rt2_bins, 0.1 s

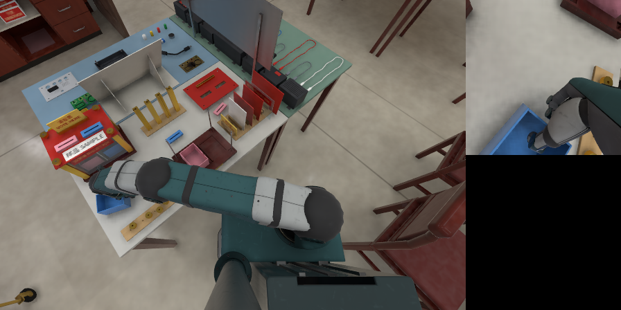R 193 646 831, -19 57 -80, 26 -75 -60, 0, tips 14 25 124, 21 38 67, 5 41 64. Base. Head 0 66. Camera -1 173 1717, 41 0 -91, 0 -100 0

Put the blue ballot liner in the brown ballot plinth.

0 128 128 126 128 128 128 253 128 127 128 128 128 128 128 128 128 128 128 128 128 128
